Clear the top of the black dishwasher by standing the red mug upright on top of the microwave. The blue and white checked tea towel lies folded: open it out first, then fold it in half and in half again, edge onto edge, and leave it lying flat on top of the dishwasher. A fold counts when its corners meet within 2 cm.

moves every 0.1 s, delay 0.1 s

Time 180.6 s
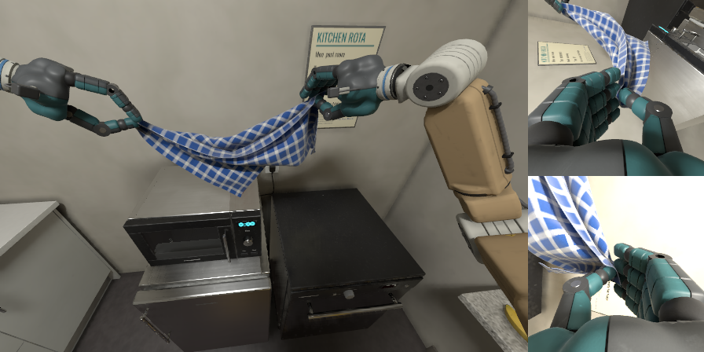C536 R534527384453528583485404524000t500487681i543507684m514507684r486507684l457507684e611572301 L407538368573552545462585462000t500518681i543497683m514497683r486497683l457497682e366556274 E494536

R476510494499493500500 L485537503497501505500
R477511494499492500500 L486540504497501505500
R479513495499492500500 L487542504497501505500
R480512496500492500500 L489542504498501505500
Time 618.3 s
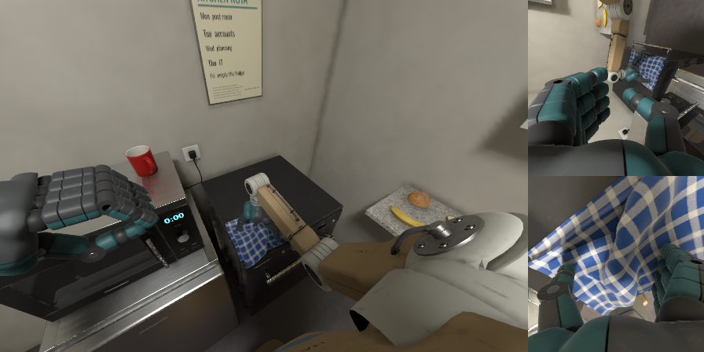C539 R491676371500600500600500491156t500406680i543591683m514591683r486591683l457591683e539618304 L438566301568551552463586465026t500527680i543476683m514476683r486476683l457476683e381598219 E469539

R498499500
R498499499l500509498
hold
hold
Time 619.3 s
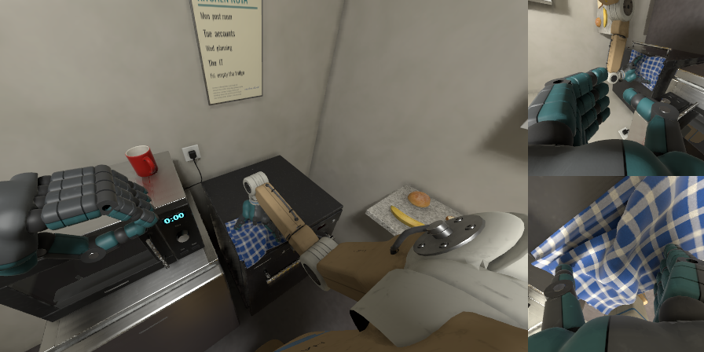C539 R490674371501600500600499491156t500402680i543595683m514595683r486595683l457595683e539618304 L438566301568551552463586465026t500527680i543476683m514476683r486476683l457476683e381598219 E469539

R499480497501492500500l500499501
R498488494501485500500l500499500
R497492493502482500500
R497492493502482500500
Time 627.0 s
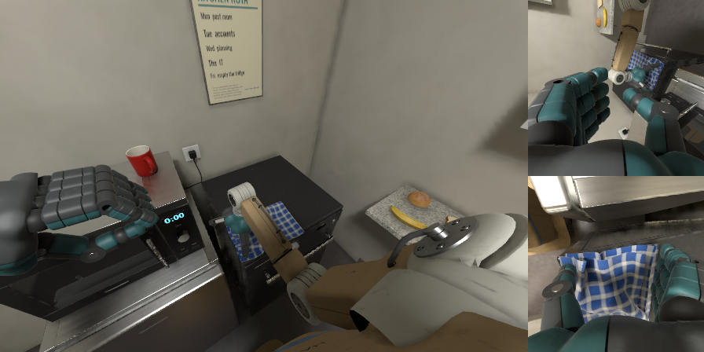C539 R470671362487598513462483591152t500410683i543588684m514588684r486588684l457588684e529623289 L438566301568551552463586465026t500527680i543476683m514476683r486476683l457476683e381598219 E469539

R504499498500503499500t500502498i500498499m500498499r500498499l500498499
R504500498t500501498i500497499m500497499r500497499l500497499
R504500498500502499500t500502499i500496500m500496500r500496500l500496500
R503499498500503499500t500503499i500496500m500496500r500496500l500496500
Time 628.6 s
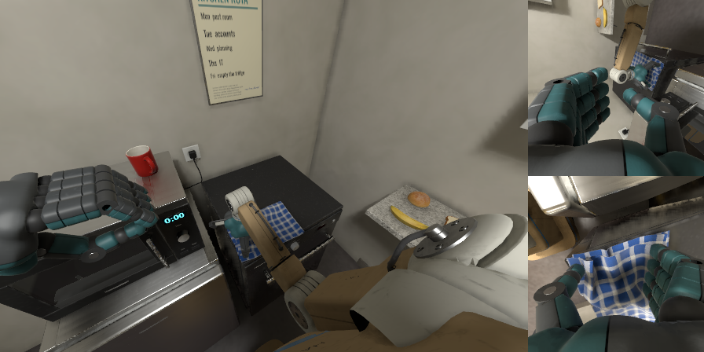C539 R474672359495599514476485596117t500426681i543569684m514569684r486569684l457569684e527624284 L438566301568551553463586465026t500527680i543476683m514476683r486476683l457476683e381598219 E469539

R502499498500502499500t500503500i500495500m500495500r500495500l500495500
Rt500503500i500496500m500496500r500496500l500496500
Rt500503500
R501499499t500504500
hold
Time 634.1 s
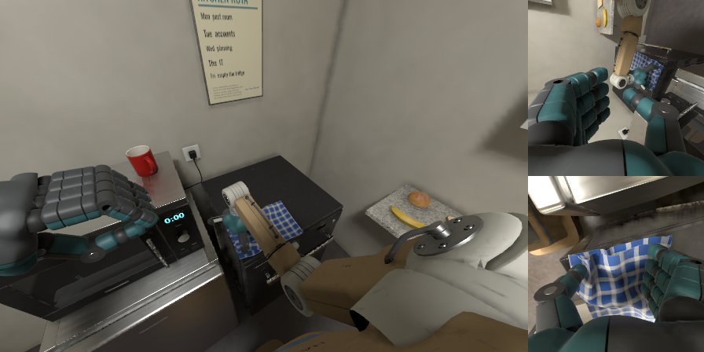C539 R472674362498600508471492595109t500431681i543566684m514566684r486566684l457566684e525621292 L438566301568551552463586465026t500527680i543476683m514476683r486476683l457476683e381598219 E469539

R500499500t500503500i500496500m500496500r500496500l500496500
R500499500t500503500
R500499499t500501500i500498500m500498500r500498500l500498500
Rt500503500i500499500m500499500r500499500l500499500
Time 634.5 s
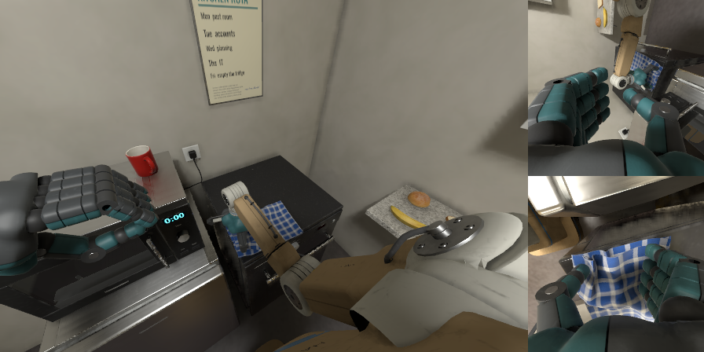C539 R471674362498600508471492595099t500436681i543561684m514561684r486561684l457561684e525621292 L438566301568551553463586465026t500527680i543476683m514476683r486476683l457476683e381598219 E469539

Rt500507500i500497500m500497500r500497500l500497500
Rt500501500i500499500m500499500r500499500l500499500
Rt500499500
R501498500
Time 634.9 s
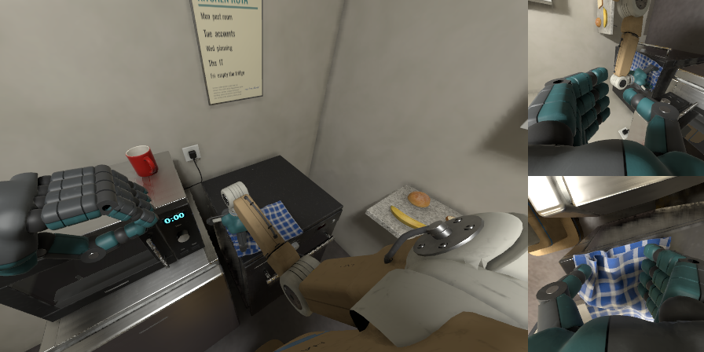C539 R471674362498600508471492595094t500439681i543559684m514559684r486559684l457559684e525621292 L438566301568551553463586465026t500527680i543476683m514476683r486476683l457476683e381598219 E469539

R501499501
R501500502500502500500
R502501502499503500500
R502502501498502500500
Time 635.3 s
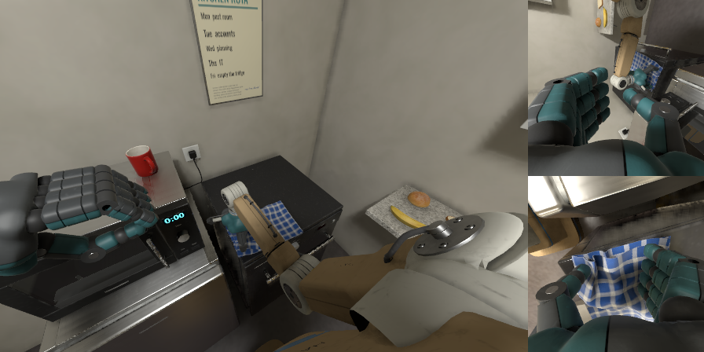C539 R471674363498600507473492596096t500437681i543559684m514559684r486559684l457559684e524620293 L438566301568551553463586465026t500527680i543476683m514476683r486476683l457476683e381598219 E469539

R502503501497501499500
R501503500497501499500
R501503500498500500500t500500499
R501503500499500500500
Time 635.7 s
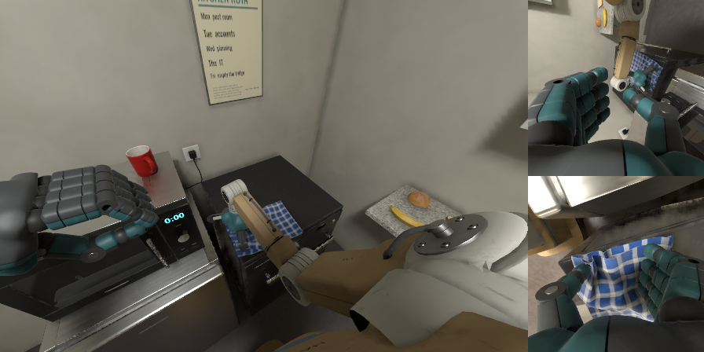C539 R471675363500600502474498597096t500437681i543559684m514559684r486559684l457559684e524619297 L438566301568551553463586465026t500527680i543476683m514476683r486476683l457476683e381598219 E469539

R501502500t500497500i500503500m500503500r500503500l500503500
R500501500500499500500t500497500
R500501501500498501500t500495500i500506500m500506500r500505500l500505500
R499501502501497501500t500495500i500506500m500506500
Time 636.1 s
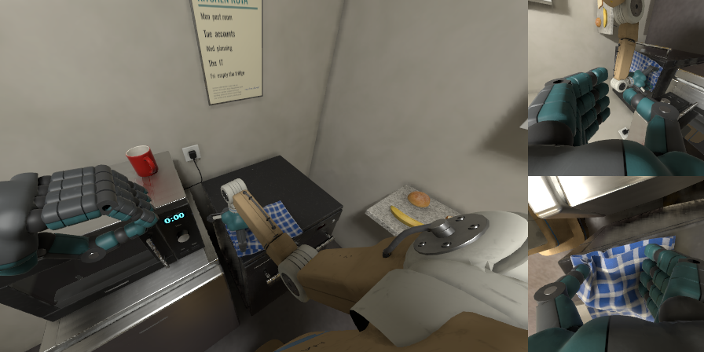C539 R471676364500600501473499596100t500435680i543561684m514561684r486561684l457561684e524618298 L438566301568551553463586465026t500527680i543476683m514476683r486476683l457476683e381598219 E469539

R499501502501497500500t500494500i500507500m500507500r500505500l500505500
R499501501t500494500i500507500m500507500r500504500l500504500
R500501501500498500500t500493500i500508500m500508500r500504500l500504500
R499501501500497500500t500492500i500508499m500508499r500503500l500503500
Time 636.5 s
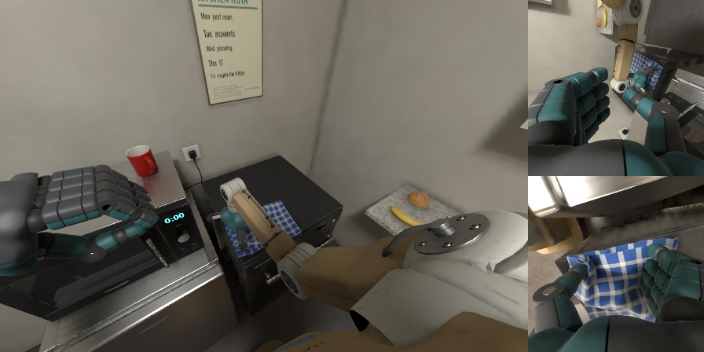C539 R470676365500600501470499595112t500429680i543567684m514567684r486567684l457567684e523617299 L438566301568551553463586465026t500527680i543476683m514476683r486476683l457476683e381598219 E469539

Ri500507499m500507499r500502500l500502500
R500501500i500506499m500506499
hold
Rt500499500i500502500m500502500
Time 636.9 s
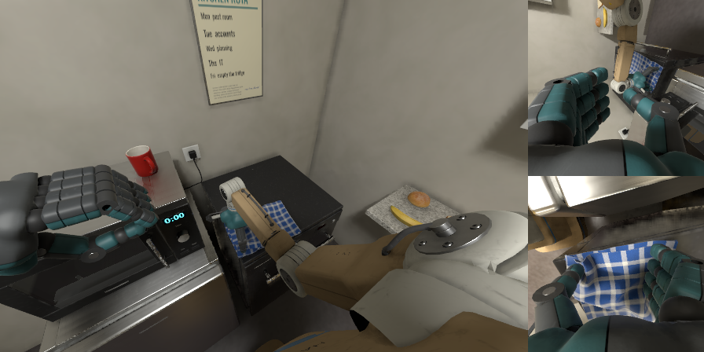C539 R469676365500600501468499595121t500424680i543571683m514571683r486571683l457571683e523616300 L438566301568551553463586465026t500527680i543476683m514476683r486476683l457476683e381598219 E469539

Rt500504500i500499500m500499500r500498500l500498500
Rt500508501i500497500m500497500r500496500l500496500
R501501499501499501500t500507501r500497500l500497500
R501501500t500502501i500500501m500500501r500500501l500500501
R500501501501498500500t500496500i500505500m500505500r500505500l500505500
R499501502501498500500t500493500i500507500m500507500r500507500l500507500
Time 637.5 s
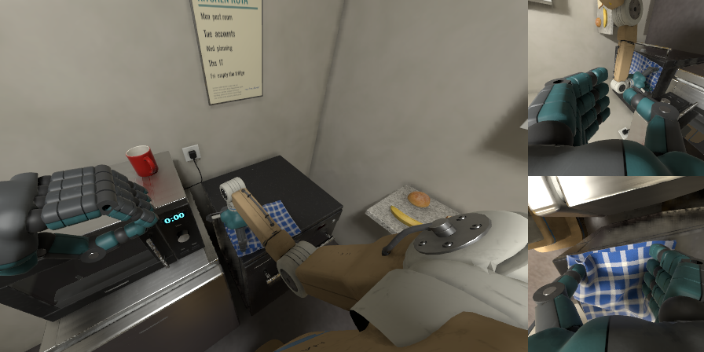C539 R469676366499600501467499595116t500427680i543569683m514569683r486569683l457569683e523616300 L438566301568551553463586465026t500527680i543476683m514476683r486476683l457476683e381598219 E469539

R499501502501498500500t500495500r500505500l500505500
R499501502501498500500t500492500i500508500m500508500r500506500l500506500
Rt500492500i500507500m500508500
R501501499501499501500i500507500 L502498499
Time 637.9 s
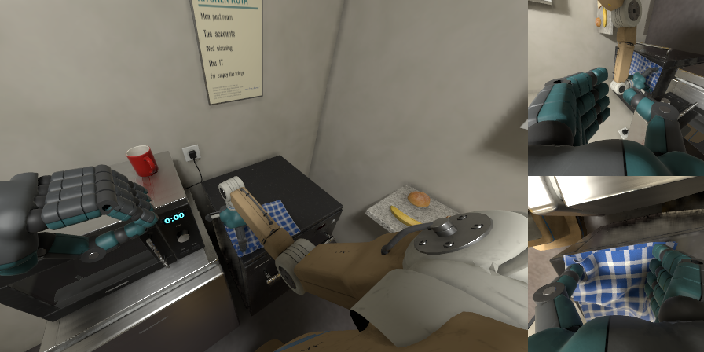C539 R468676367500600501465499594128t500421681i543576684m514576684r486576684l457576684e522616302 L438566301568551553463586465026t500527680i543476683m514476683r486476683l457476683e381598219 E469539

Rt500495499i500505499m500505499
Rm500503499
Rt500501500i500501500m500501500
Rt500506502i500498501m500498501r500498501l500498501
Rt500509502i500496501m500496501r500496501l500496501
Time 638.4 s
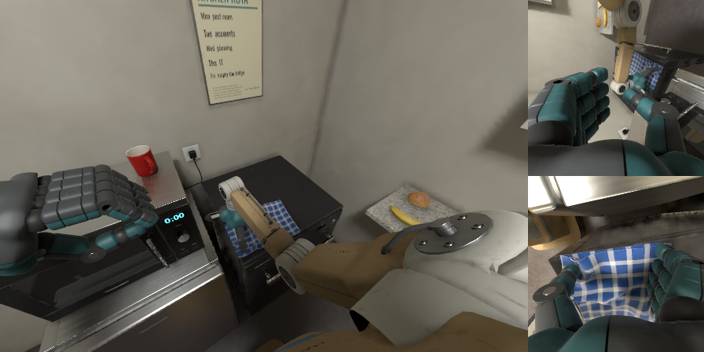C539 R468676367499600502464498593138t500416680i543580684m514580684r486580684l457580684e522616301 L438566301568551553463586465026t500527680i543476683m514476683r486476683l457476683e381598219 E469539

hold
R501501499
hold
Rt500504501
Rt500502501
Rt500501500i500500499m500500499r500500499l500500499
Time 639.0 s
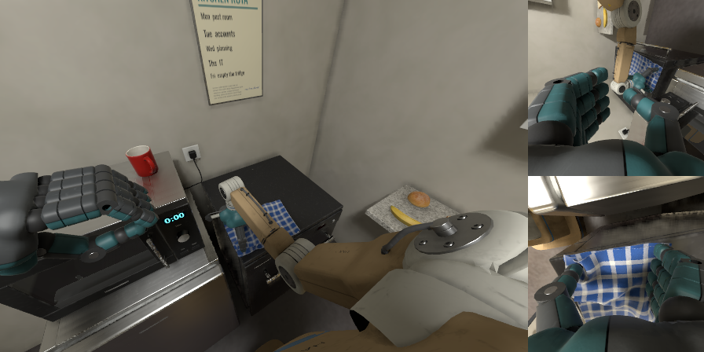C539 R468675367499600501464498593130t500421681i543577684m514577684r486577684l457577684e522616302 L438566301568551553463586465026t500527680i543476683m514476683r486476683l457476683e381598219 E469539

R501499499t500501500
R501495499t500498500i500502500m500502500r500502500l500502500
R502490499t500493499i500506500m500506500r500506500l500506500
R502485498t500492499i500506500m500506500r500506500l500506500
R505481499
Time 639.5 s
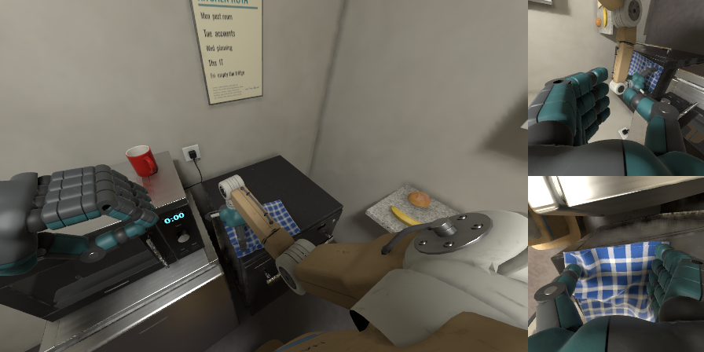C539 R468673366499600502464498593137t500418681i543581684m514581684r486581684l457581684e522616301 L438566301568551552463586465026t500527680i543476683m514476683r486476683l457476683e381598219 E469539

R510477502501501500500i500502500m500502500r500502500l500502500
R516473504502503501500
R520470506503503501500
R520472506502503501500
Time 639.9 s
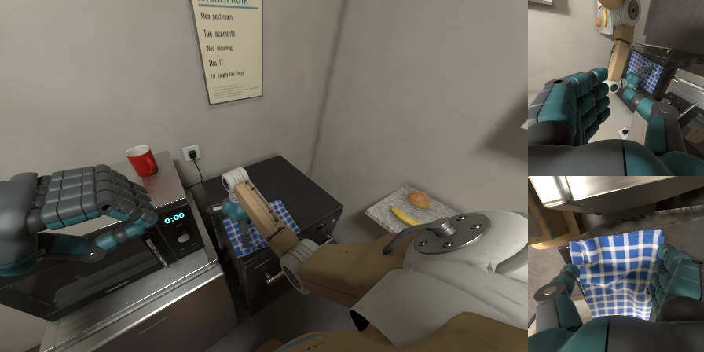C539 R473663368498600505467495594144t500414680i543584684m514584684r486584684l457584684e525616302 L438566301568551553463586465026t500527680i543476683m514476683r486476683l457476683e381598219 E469539

R516475505502503500500
R511483503
R505491501
hold
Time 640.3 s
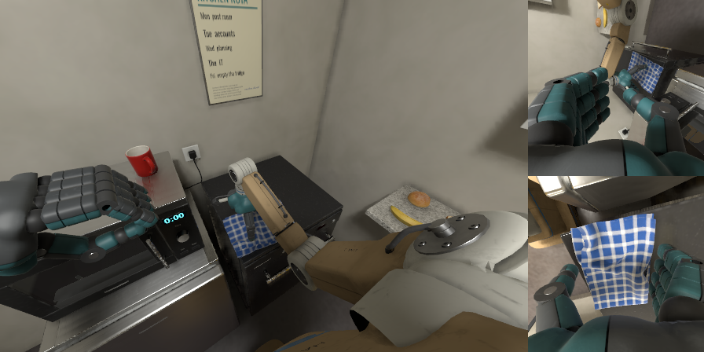C539 R478654370498600508470492595144t500414680i543584684m514584684r486584684l457584684e530617304 L438566301568551552463586465026t500527680i543476683m514476683r486476683l457476683e381598219 E469539

R500499499500500500500
hold
R498500498t500506500i500495500m500495500r500495500l500495500
R494503496499500500500t500511500i500489500m500489500r500489500l500489500
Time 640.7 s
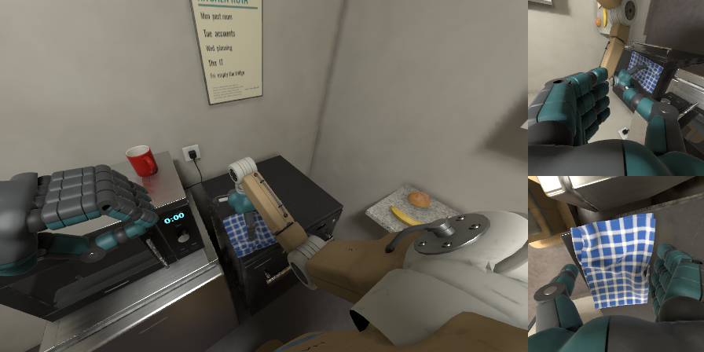C539 R478654370498600508470492595144t500414680i543584684m514584684r486584684l457584684e530616304 L438566301568551552463586465026t500527680i543476683m514476683r486476683l457476683e381598219 E469539

R490506495498501500500t500512500i500489500m500489500r500489500l500489500
R489507495498501499500t500511500i500489500m500489500r500489500l500489500
R490508494498501499500t500503500i500499500m500499500r500499500l500499500
R491508494t500510501i500496500m500496500r500496500l500496500
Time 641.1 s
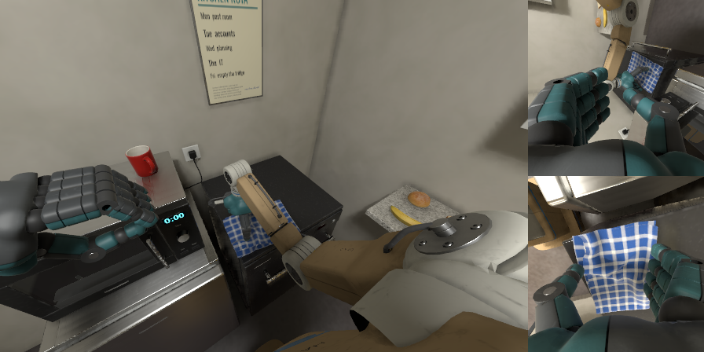C539 R474658368499600505471495595119t500426681i543571684m514571684r486571684l457571684e526616303 L438566301568551553463586465026t500527680i543476683m514476683r486476683l457476683e381598219 E469539

R492509495499501500500t500503500i500496500m500496500r500496500l500496500
R493510496498501500500t500506500i500498500m500498500r500498500l500498500
R495511497498501500500t500514500i500494500m500494500r500494500l500494500
R496512499498500500500t500501500i500499500m500499500r500499500l500499500
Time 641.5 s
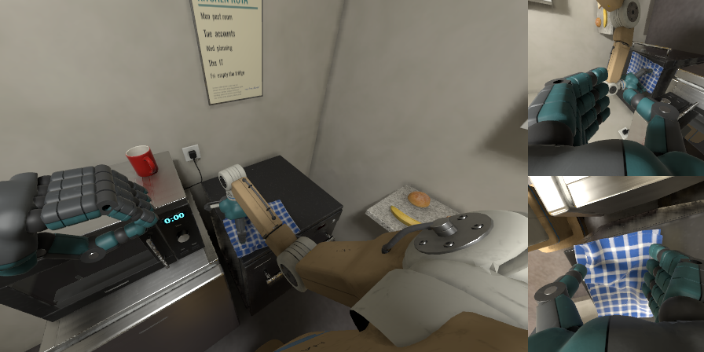C539 R470662366500600502472498596112t500431681i543569684m514569684r486569684l457569684e523615303 L438566301568551553463586465026t500527680i543476683m514476683r486476683l457476683e381598219 E469539

R498512499498500500500t500497500
R500511499t500494499
R502511499
R502510499
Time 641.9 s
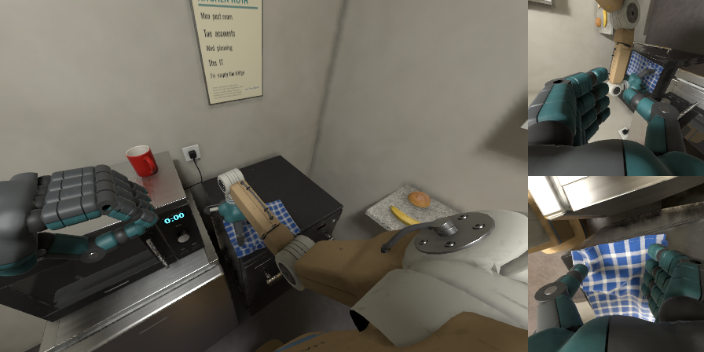C539 R469668366500600500472500596110t500431681i543567684m514567684r486567684l457567684e522615303 L438566301568551553463586465026t500527680i543476683m514476683r486476683l457476683e381598219 E469539

R501510500
R500509501500500500500
R500508501
R500506501499500500500
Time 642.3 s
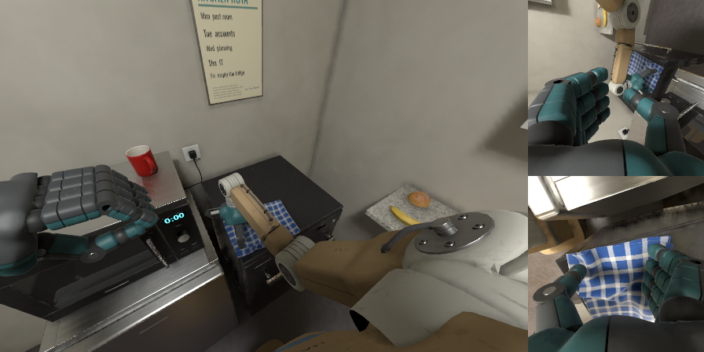C539 R469673367500600499472501596111t500430680i543567684m514567684r486567684l457567684e522615303 L438566301568551553463586465026t500527680i543476683m514476683r486476683l457476683e381598219 E469539

R501505500
R501503500
R502502499
R502502499
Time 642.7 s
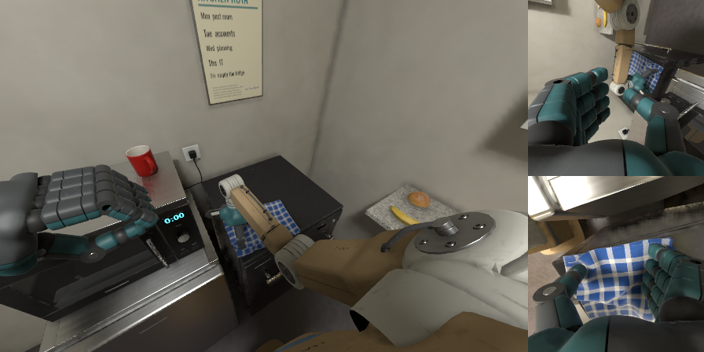C539 R468675367500600499472501596111t500430680i543567684m514567684r486567684l457567684e522614304 L438566301568551553463586465026t500527680i543476683m514476683r486476683l457476683e381598219 E469539

hold
hold
hold
R502501498t500497500i500503499m500503499r500503499l500503499
R502501497i500504499m500504499l500504499
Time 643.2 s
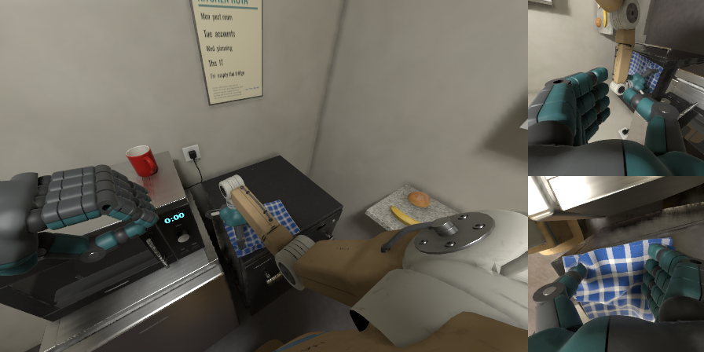C539 R468675367500600499472500596112t500429680i543567684m514567684r486567684l457567684e522615303 L438566301568551553463586465026t500527680i543476683m514476683r486476683l457476683e381598219 E469539

R502501496t500494501i500506500m500506500r500506500l500506500
R503501496t500496500i500504500m500504500r500504500l500504500
R503500496t500493500i500507500m500507500r500507500l500507500
R502501496t500494500
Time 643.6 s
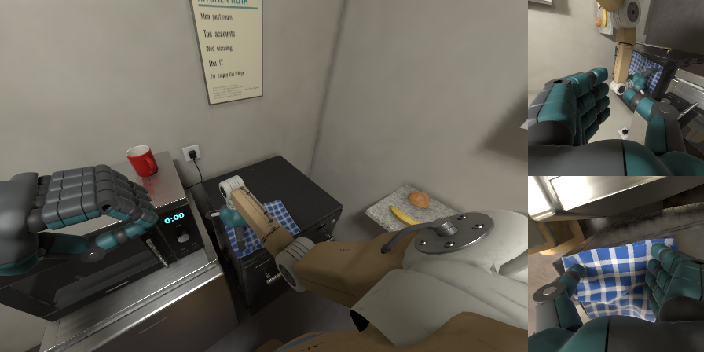C539 R469676366500600499472501596121t500425681i543572683m514572683r486572683l457572683e522615303 L438566301568551553463586465026t500527680i543476683m514476683r486476683l457476683e381598219 E469539

R502501496t500491500i500507500m500507500r500507500l500507500
R503500496i500506500m500506500r500506500l500506500
R502499497t500493499i500506500m500506500r500506500l500506500
R501497498t500493499i500507500m500507500r500507500l500507500
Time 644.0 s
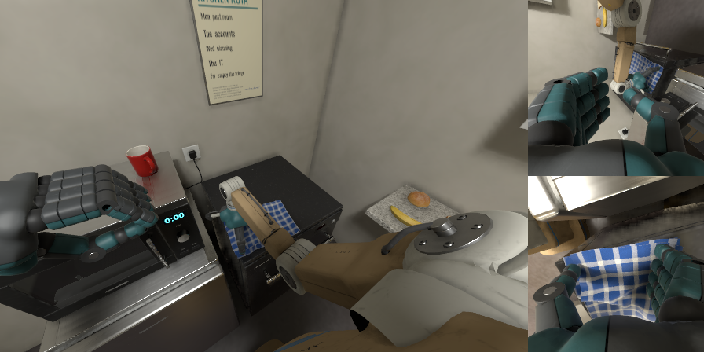C539 R469676365500600499472501596136t500417681i543579683m514579683r486579683l457579683e522616302 L438566301568551553463586465026t500527680i543476683m514476683r486476683l457476683e381598219 E469539

R501493499t500497500
R501487500t500498500i500506499m500505499r500503500
R503480501i500501500m500499500r500499500l500499500
R506475502i500499500m500499500r500499500l500499500
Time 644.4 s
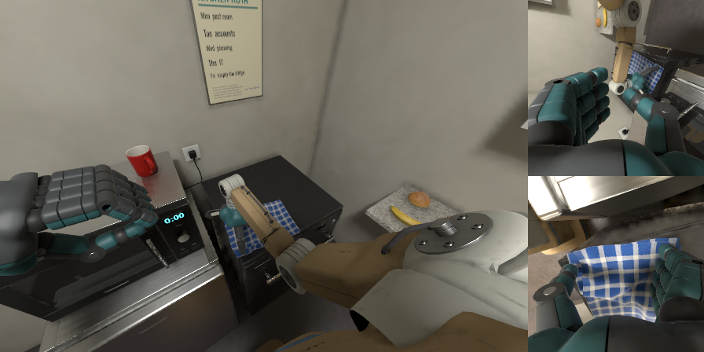C539 R469672365500600499472501596146t500413680i543585683m514585683r486585683l457585683e522616301 L438566301568551552463586465026t500527680i543476683m514476683r486476683l457476683e381598219 E469539

R511472505
R514472507i500499500m500499500r500499500l500499500
R514478507
R512485506
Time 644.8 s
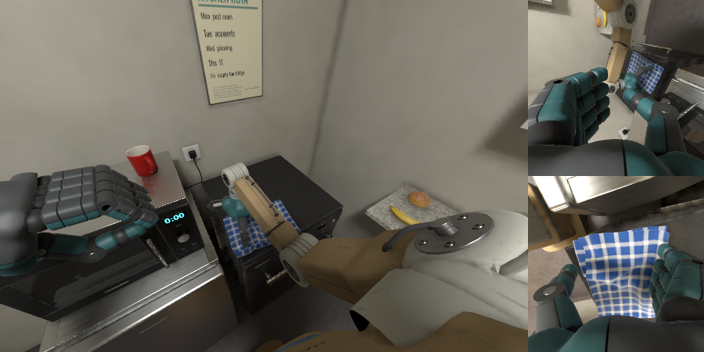C539 R473661368500600499472501596145t500413680i543584683m514584683r486584683l457584683e525615305 L438566301568551553463586465026t500527680i543476683m514476683r486476683l457476683e381598219 E469539

R507492503
hold
hold
R506498501500508500500t500503500i500497500m500497500r500497500l500497500
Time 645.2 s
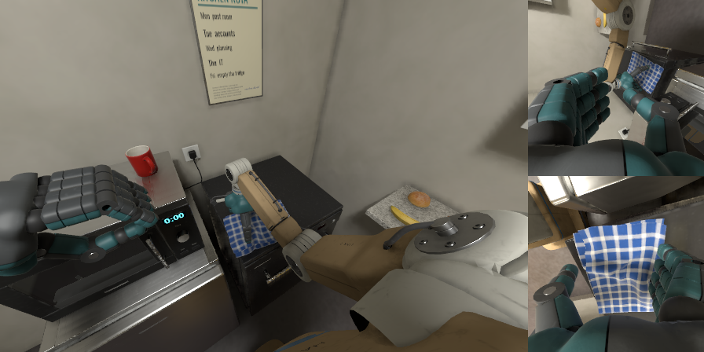C539 R476659369500600499472501596144t500413680i543583683m514583683r486583683l457583683e527614307 L438566301568551552463586465026t500527680i543476683m514476683r486476683l457476683e381598219 E469539

R511499504501515500500t500503501i500499500m500499500r500499500l500499500
R514499505501518500500t500509502i500496501m500496501r500496501l500496501
R514499504500518500500t500501500i500499500m500499500r500499500l500499500
R513500504500517500500t500506502i500497501m500497501r500497501l500497501
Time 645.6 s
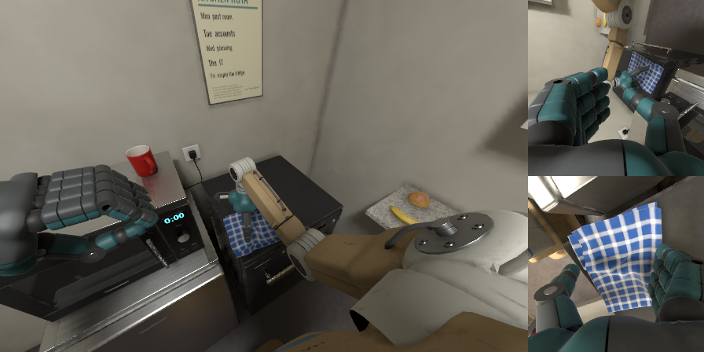C539 R480659371500600499493501600137t500417681i543581684m514581684r486581684l457581684e530614308 L438566301568551553463586465026t500527680i543476683m514476683r486476683l457476683e381598219 E469539

R512500504500517500500t500499500i500499500m500499500r500499500l500499500
R512500504500518500500t500502500
R511499503500518500500t500506501i500498500m500498500r500498500l500498500
R510500502500517499500t500509502i500497501m500497501r500497501l500497501
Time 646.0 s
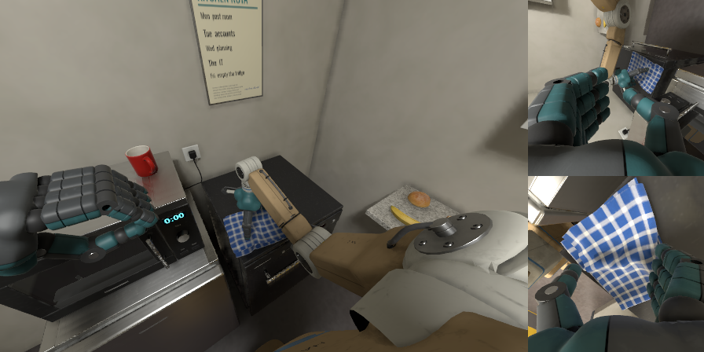C539 R484659373500600499520501598134t500419681i543579684m514579684r486579684l457579684e534614309 L438566301568551552463586465026t500527680i543476683m514476683r486476683l457476683e381598219 E469539

R509500503501517499500t500497499i500501500m500501500r500501500l500501500
R509501502501517500500t500495498i500501499m500501499r500501499l500501499
R508501502500517500500
R507502502500517500500
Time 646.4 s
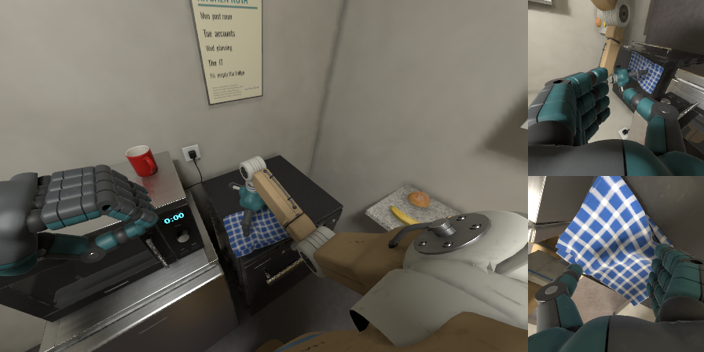C539 R488660374500600500544500590133t500420681i543579684m514579684r486579684l457579684e537614310 L438566301568551552463586465026t500527680i543476683m514476683r486476683l457476683e381598219 E469539

R507501502501518500500
R507502501501517500500
R505502501500517500500
R504502501500517500500
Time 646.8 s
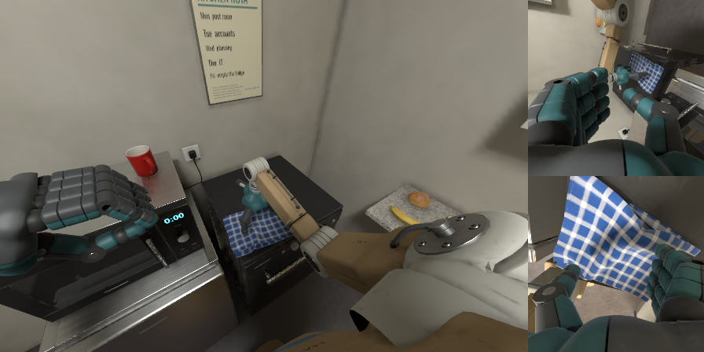C539 R490661375500600500566500575135t500418680i543579683m514579683r486579683l457579683e539614310 L438566301568551552463586465026t500527680i543476683m514476683r486476683l457476683e381598219 E469539

R504502501501517500500
R504503500501517500500
R503503500500517500500
R502504499500517500500
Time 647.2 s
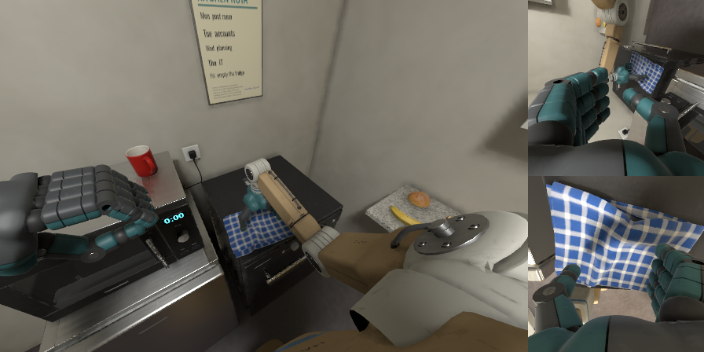C539 R492663376500600500584500555135t500418680i543579683m514579683r486579683l457579683e540615310 L438566301568551552463586465026t500527680i543476683m514476683r486476683l457476683e381598219 E469539

R501505499501515500500
R501510499500509500500
R501515499500503500500
R501517499
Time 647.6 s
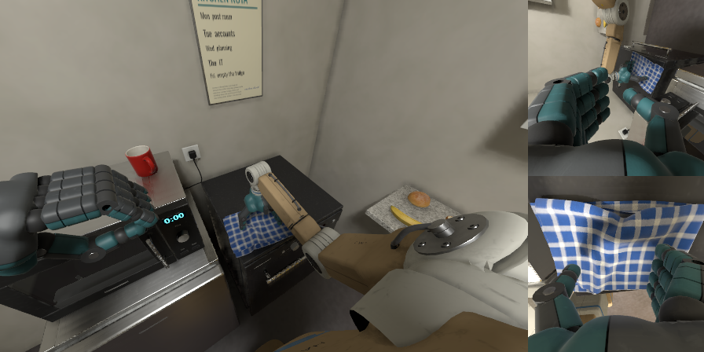C539 R492667376501600500592500539135t500418680i543579683m514579683r486579683l457579683e540615310 L438566301568551552463586465026t500527680i543476683m514476683r486476683l457476683e381598219 E469539

R501515498
R500511498
R500508499
R501505499
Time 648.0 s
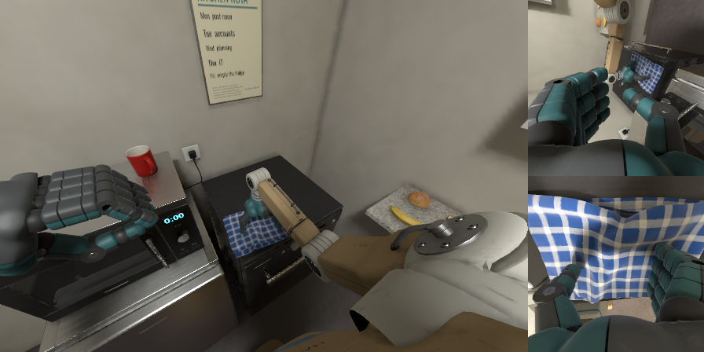C539 R492674376501600500592500539135t500418680i543579683m514579683r486579683l457579683e540616308 L438566301568551552463586465026t500527680i543476683m514476683r486476683l457476683e381598219 E469539

R501503499
R500502499
hold
R501499499
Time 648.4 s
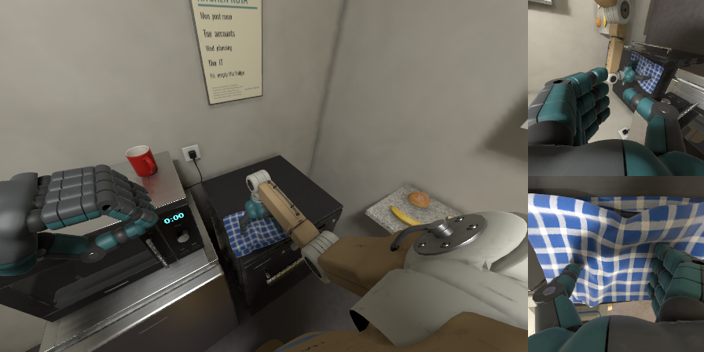C539 R492676376500600500592500539136t500418680i543579683m514579683r486579683l457579683e539616308 L438566301568551553463586465026t500527680i543476683m514476683r486476683l457476683e381598219 E469539

R501500499
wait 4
R501501499t500498500i500503500m500502500r500502500l500502500
R502501499t500497501i500503501m500503501r500503501l500503501
R503501500i500503501
R504501500500500499500t500495500i500505500m500505500r500505500l500505500
R504501500t500494500i500505500m500505500r500505500l500505500
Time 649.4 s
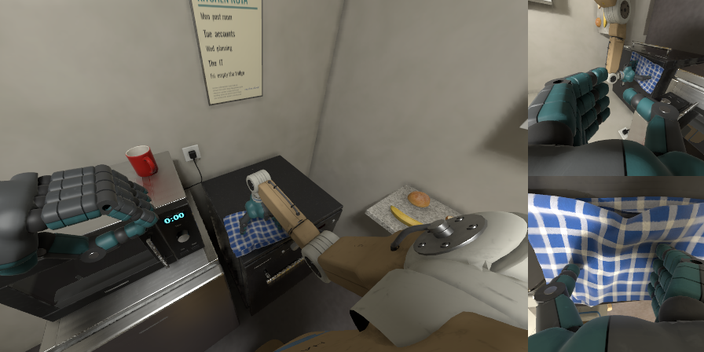C539 R492676377500600500592499539140t500415681i543582684m514582684r486582684l457582684e540616308 L438566301568551553463586465026t500527680i543476683m514476683r486476683l457476683e381598219 E469539

R504502500t500493499i500507499m500507499r500507499l500507499
R504502500t500493499i500506499m500506499r500506499l500503499
hold
Ri500503500
